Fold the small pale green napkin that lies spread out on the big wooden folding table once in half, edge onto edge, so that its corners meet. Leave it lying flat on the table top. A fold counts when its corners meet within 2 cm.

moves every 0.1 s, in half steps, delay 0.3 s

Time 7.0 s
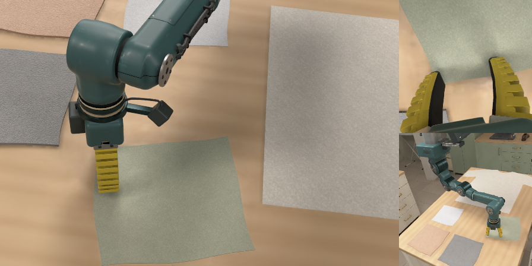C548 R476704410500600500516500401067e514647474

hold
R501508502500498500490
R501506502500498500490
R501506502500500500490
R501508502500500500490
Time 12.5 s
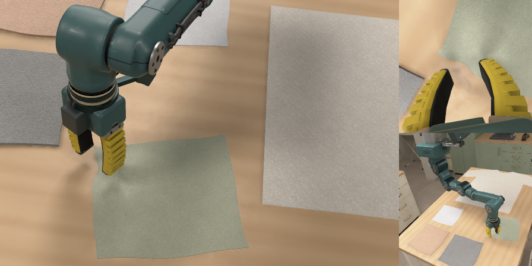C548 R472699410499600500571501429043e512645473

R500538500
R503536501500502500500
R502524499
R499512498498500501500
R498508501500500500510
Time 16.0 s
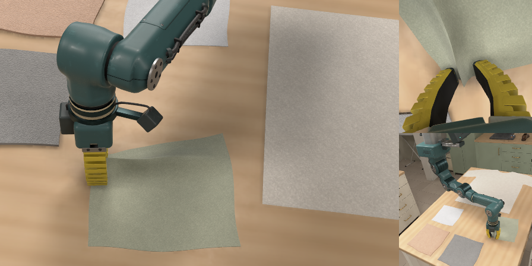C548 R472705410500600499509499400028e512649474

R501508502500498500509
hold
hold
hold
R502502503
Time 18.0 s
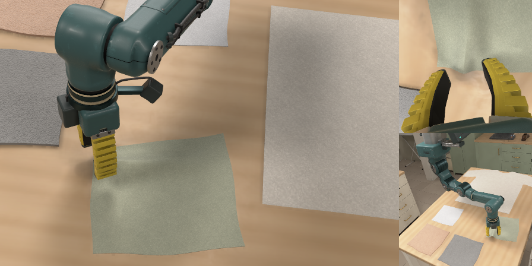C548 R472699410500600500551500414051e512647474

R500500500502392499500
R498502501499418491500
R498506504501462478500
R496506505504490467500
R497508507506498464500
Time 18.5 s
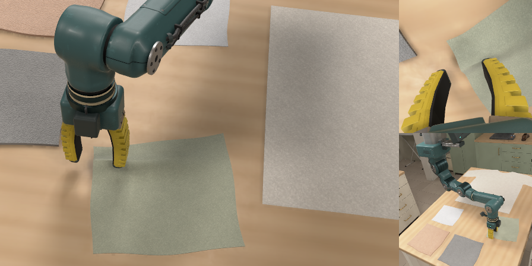C548 R472699410500600500600500500051e512647473

R499510505504502472500
R501514502502502487500e485496495
R508516502
R515510502
R520500502
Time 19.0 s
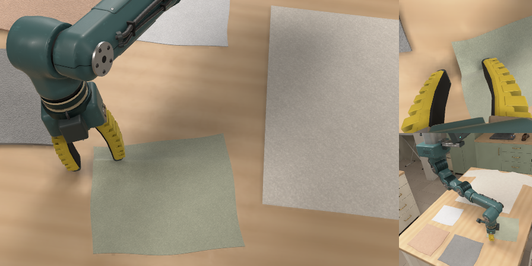C548 R472701411526597504595474516051e503639468

R524502505
R519502505501500502491
R508502502499500505500
R502504499498500508483
R502506499497500511500
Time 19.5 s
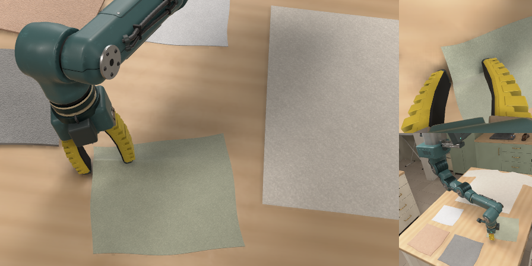C548 R476703412527596505595473516051e505642470

R502506499498500513491
R501506502499500514500
R498504501498500515489
R498506501498500515500
R497506499497500518490
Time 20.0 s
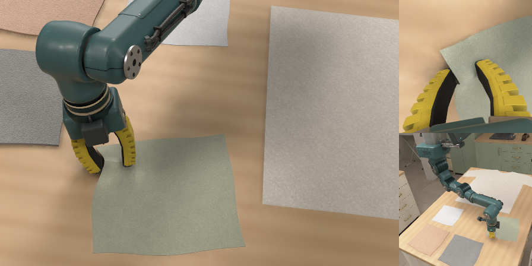C548 R477704412518598503597481516029e509646473

R497504499497500518491
R500504500498500513494
R499502498500500507494
hold
hold
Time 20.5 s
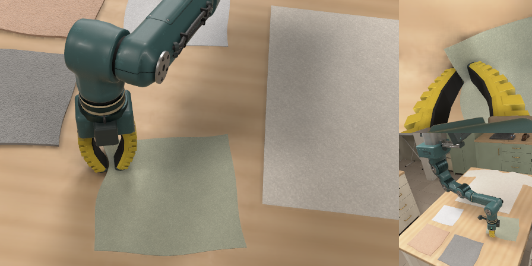C548 R477705413503600500599497517011e514651476

hold
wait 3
R490500506489500497500
R481498511476500495500
R478500518472500500500
R482500513470498508500
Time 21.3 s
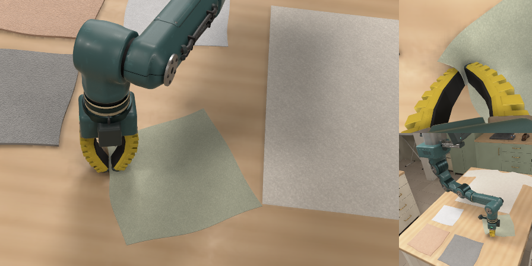C548 R477706412499600500599501517003e515652477

R489500513474498518500
R497500514478498525500
R502500511478498529500
R506498510481496530500
R507500512486498532500
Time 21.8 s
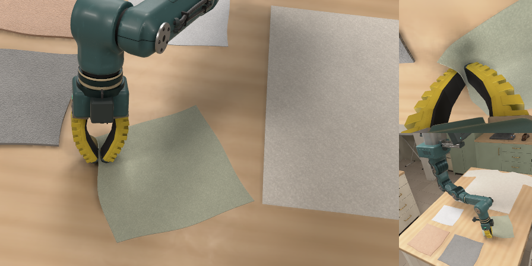C548 R472705416494597476598510517003e517662491

R508502509490498534500
R512504509492498533500
R518502510493500532500
R528496509500502531500
R539486507504504530500
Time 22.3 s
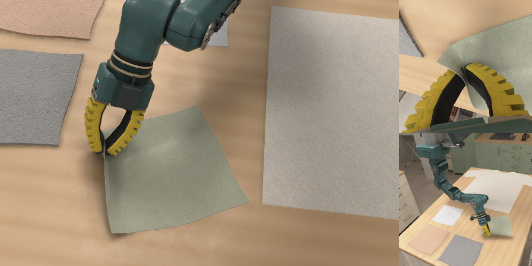C548 R473704419468586460590540515002e526671506

R550472505507510528500
R553468508510512524500
R534480503506508515500
R510494501503504505500
hold
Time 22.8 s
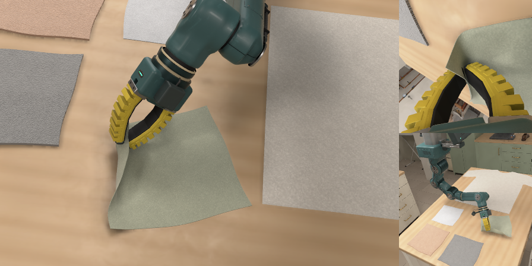C548 R484699421442573463575565513002e533674512

R500500500
hold
hold
hold
hold
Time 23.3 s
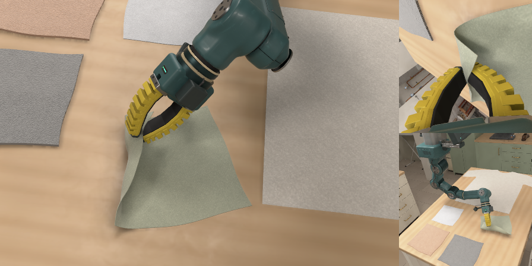C548 R486697422438571467572568512002e534674512

R502500503496490505500
R506500506493480511500
R507500512494476513500
R508498509491476512500
R513498513489482516500
R520498518486488523500
R523496519486492523500
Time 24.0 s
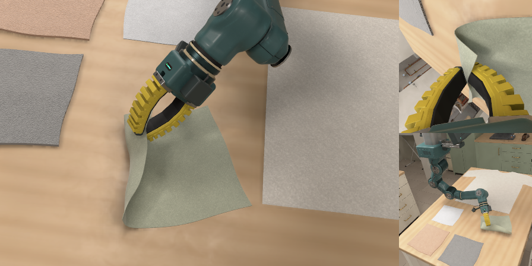C548 R487697423438566457566573518002e534676519

R520498518489494521500
R512498509
hold
hold
hold
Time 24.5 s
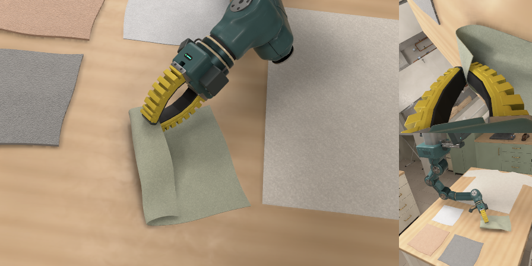C548 R492696428434548443549586516002e533679533

hold
hold
R503500501
R512498505503506498500
R522496510507514496500
R528494509510516494500
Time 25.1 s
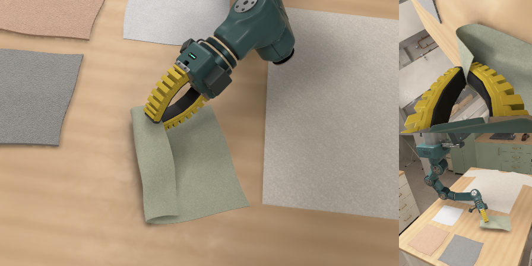C548 R493696428433547442548586516002e533680534

R529494510512518493500
R540496513514520492500
R551500516518522491500
R555506518520522490500
R554514517520520490500
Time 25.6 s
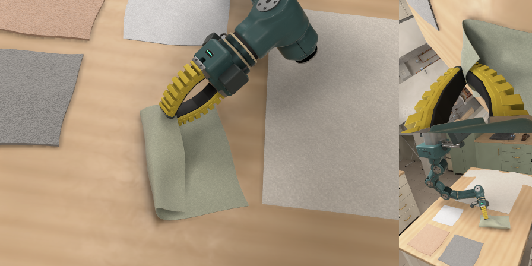C548 R500695431429555456554583515002e534679529

R543526514516516495500
R531530509509510499500
R517522506
R505508501502502499500
hold
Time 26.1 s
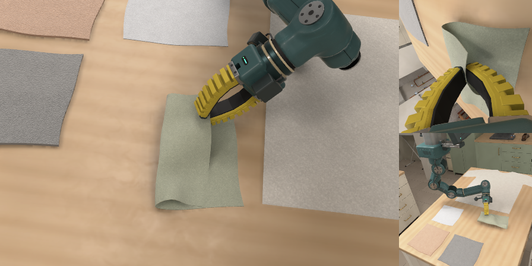C548 R513699435426564477561577518002e538677518

hold
hold
hold
R497482502489500509500
R493466504479500519500
R501464506476502522500
